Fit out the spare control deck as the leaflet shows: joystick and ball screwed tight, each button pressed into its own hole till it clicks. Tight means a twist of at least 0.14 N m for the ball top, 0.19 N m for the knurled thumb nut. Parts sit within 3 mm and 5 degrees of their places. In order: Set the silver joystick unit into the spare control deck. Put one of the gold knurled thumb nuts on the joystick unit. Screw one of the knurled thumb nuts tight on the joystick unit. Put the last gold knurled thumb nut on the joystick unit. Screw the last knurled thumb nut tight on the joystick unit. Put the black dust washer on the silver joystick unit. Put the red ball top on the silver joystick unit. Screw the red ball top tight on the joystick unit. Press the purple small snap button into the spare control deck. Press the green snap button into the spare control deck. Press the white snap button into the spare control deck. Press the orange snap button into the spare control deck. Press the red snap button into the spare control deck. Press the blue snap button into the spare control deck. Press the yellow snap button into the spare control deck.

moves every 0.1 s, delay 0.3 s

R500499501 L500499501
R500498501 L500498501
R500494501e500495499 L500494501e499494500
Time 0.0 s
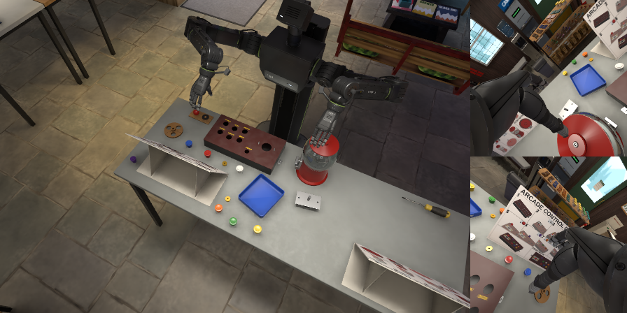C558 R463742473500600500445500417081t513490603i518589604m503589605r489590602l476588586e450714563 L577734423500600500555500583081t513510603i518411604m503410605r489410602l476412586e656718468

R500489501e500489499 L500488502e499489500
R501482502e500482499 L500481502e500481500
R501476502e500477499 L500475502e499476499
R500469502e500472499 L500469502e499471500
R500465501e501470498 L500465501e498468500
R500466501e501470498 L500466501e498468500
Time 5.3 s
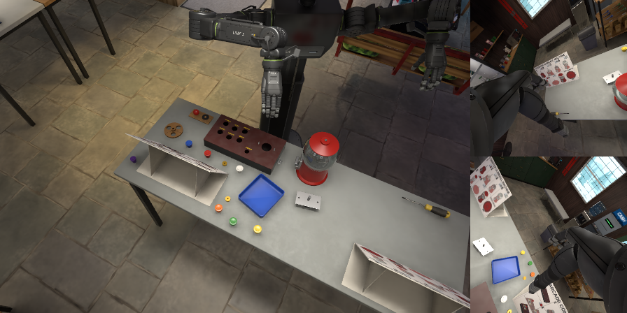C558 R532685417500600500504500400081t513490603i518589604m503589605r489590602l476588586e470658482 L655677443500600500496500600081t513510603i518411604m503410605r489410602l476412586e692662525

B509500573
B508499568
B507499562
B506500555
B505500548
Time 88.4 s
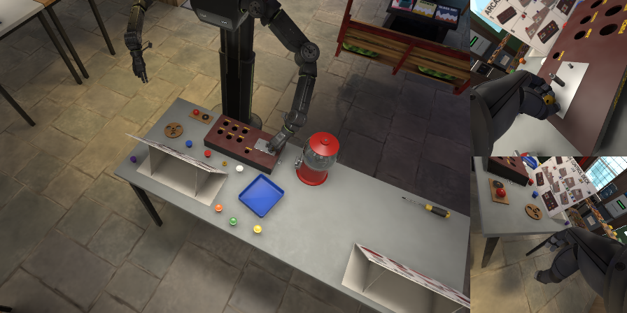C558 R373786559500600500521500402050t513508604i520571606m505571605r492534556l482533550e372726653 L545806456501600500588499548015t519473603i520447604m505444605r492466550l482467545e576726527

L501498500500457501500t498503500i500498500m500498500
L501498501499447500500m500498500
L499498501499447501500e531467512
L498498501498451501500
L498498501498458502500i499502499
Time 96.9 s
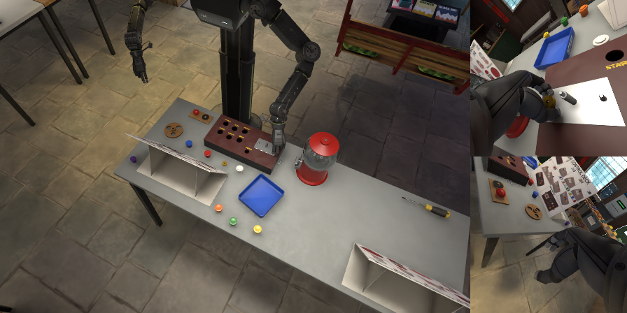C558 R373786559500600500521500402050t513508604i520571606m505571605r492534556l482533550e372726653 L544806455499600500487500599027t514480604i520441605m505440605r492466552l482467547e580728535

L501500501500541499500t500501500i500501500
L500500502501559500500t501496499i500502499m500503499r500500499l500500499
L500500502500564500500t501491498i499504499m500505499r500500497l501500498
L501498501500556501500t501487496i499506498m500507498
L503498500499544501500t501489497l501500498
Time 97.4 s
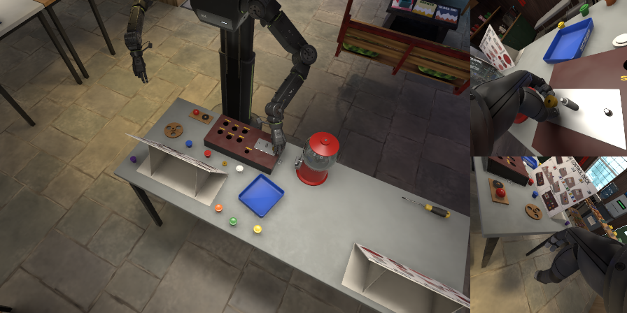C558 R373786559500600500521500402050t513508604i520571606m505571605r492534556l482533550e372726653 L545806455501600499482501598024t513478604i520445605m505439605r492466556l482467550e578733537

L506497499498534501500i500505499m500507498r500500498l501500498
L507497497498530500500t499491498i500503500r500500498
L506497497498531500500r500500498l500500498e495507499
L504497497499540500500t496490497r499500498l500500498e489525504
L503498497499550501500t494490497i499504499r499500498l500500498e480535500
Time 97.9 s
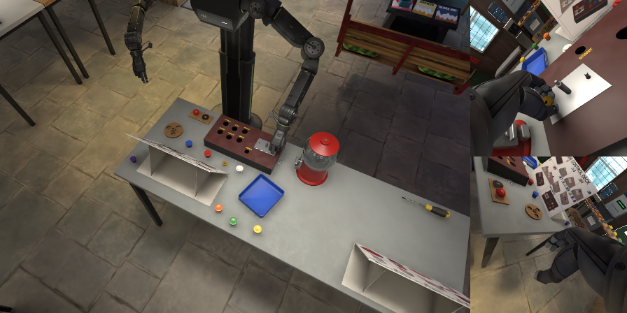C558 R373786559500600500521500402050t513508604i520571606m505571605r492534556l482533550e372726653 L544806456499600500547500588014t516473603i520449604m505443604r492466552l483467547e582718529

L503498497499560502500
L502498497499563503500t494493498i499504499m500505499r500500498
L501498497499548504500t498497499i500502499m500502499r500499500
L500498497499525503500t500501500i500501500m500501500r500500501l500500501
L500498497500492502500i499500500m500499500
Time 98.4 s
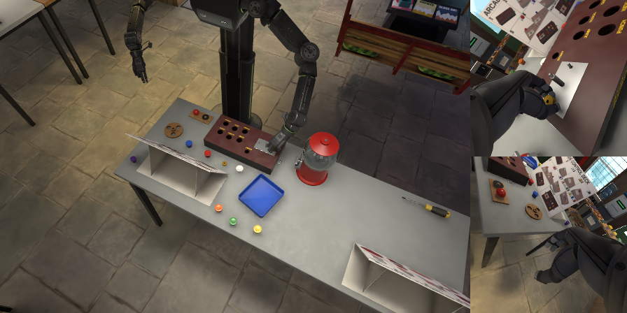C558 R373786559500600500521500402050t513508604i520571606m505571605r492534556l482533550e372726653 L545806456501600500588499547015t518472603i520447605m505443604r492467550l482467545e578724528

L500498498500464500500t498501500i499499500m500498500e529486520
L501498500500450500500t498501500i499499500m500497500
L500498501499446501500i500499499
L499499502499449501500m500501500e525464506
L499499502498456502500t500500499i499501499
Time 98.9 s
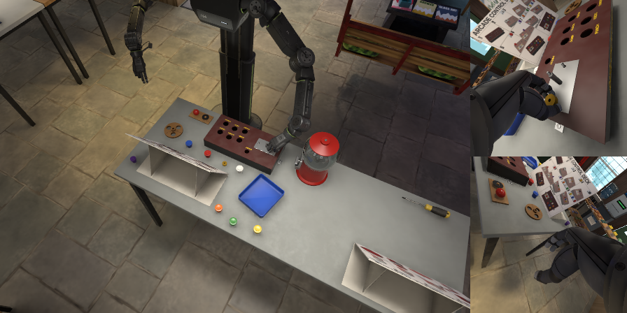C558 R373786558500600500521500402050t513508604i520571606m505571605r492534556l482533550e372726653 L546806454500600500593500538021t519476604i521444606m506441605r492467550l482467546e572728524

L498499503498463502500i499502499
L497498504499468503500t500499499e507492504
L497498503499470503500
L498498502499468502500i500502500
L500499500499457500500i500501501
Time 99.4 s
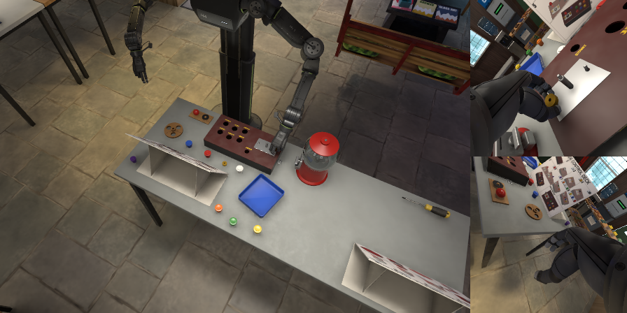C558 R373786559500600500521500402050t513508604i520571606m505571605r492534556l482533550e372726653 L546806455501600499554500584022t517477603i520443604m506442605r492467550l482467546e582717527

L502498499499445499500i500500501
L503498499498435499500
L504498499498434499500
L504498500498450499500m500502499
hold
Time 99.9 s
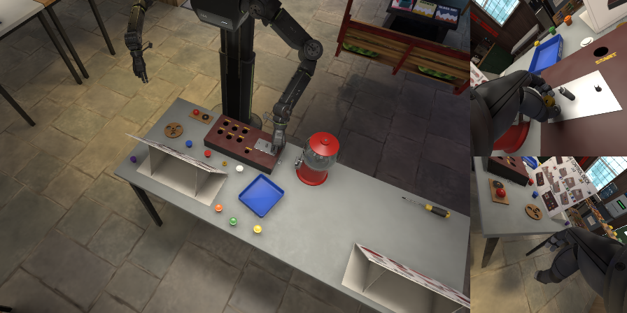C558 R374786559500600500521500402050t513508604i520571606m505571605r492534556l482533550e372726653 L544806456499600500505500600021t517477603i520445605m506441605r492467550l482467546e582724533

Lt500500501
hold
hold
Lt501498500
Lt495502500m500501501r500500505l500500504
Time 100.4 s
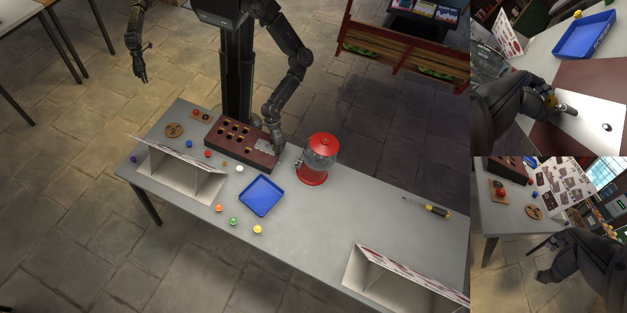C558 R373786559500600500521500402050t513508604i520571606m505571605r492534556l482533550e372726653 L545806455500600498455502589022t517478604i520444605m506443604r492467550l482467546e574737537

L500500501500502500500t495499500i500501500m500499501
L500500501500509500500t496494499i499503499m499501500r500499502l500500502
L500500501500527500500t499494499r500499498l501499498
L500500501500546500500i500504499
L500500501500561500500t500495499m500502500r500500498e527451486
L500500502500565501500t500493498i500505499m500503499r500500498l500500498
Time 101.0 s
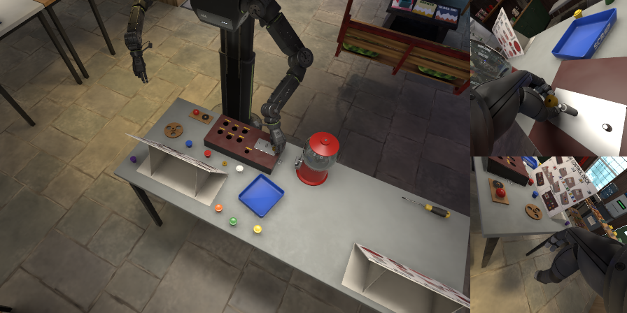C558 R373786559500600500521500402050t513508604i520571606m505571605r492534556l482533550e372726653 L545806455501600499456502590021t513477604i520444605m505443605r492467555l482467549e574737537

L502499501500556501500t499493498m500504499r500500498
L504498500499544501500t499492498i499504499m500506498r500500498l500500498
L506498499498534501500t499492498m501507498r500500498
L507498498498529500500t499491498m501507498r500500498l500499498e498489490
L506498497498529500500t498491497r500499498e496508500
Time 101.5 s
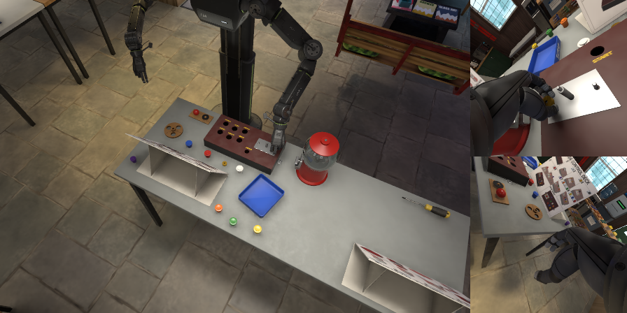C558 R374786559500600500521500402050t513508604i520571606m505571605r492534556l482533550e372726653 L544806456500600500525500597015t514473603i520448604m504442604r492466551l482467546e582722532

L505498498499538500500t496490497i500503500m500508498e491525505
L503498498499549501500t494490497i499504499l500499499
L503498498499559502500
L502499498499564503500t494492498i499504499m499507498r500499499
L501498498499550503500t497497499i500502500m500503499
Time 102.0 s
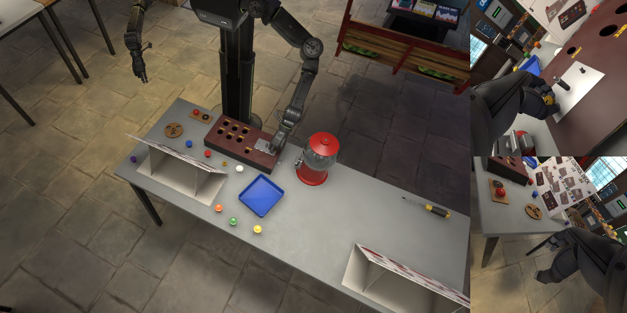C558 R373786559500600500521500402050t513508604i520571606m505571605r492534556l482533550e372726653 L545806456501600500564499577014t518473603i520448605m506443604r492465548l482466543e581718528

L500498498499528503500t500501500i500501500m501500500r500500501l500501500
L500499498500495502500i500499500m500499500r500501501
L501499498500466500500t499501500i500498500m500498500
L501498500500451500500t498501500i500498500m500497500e537479523
L500498501499446500500t498502500i499498500
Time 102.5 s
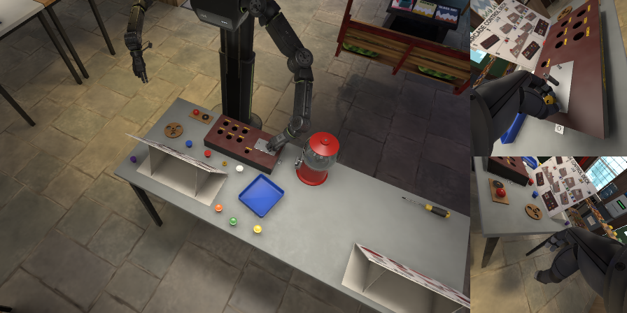C558 R373786559500600500521500402050t513508604i520571606m505571605r492534556l482533550e372726653 L546806455499600499598501520016t519473604i520447605m506443605r492464547l482465543e570729523

L499499501499448501500i499500499m500500499
L499499502499455502500m500501500
L498499503499463502500
L497499503499469503500
L497499503499471502500
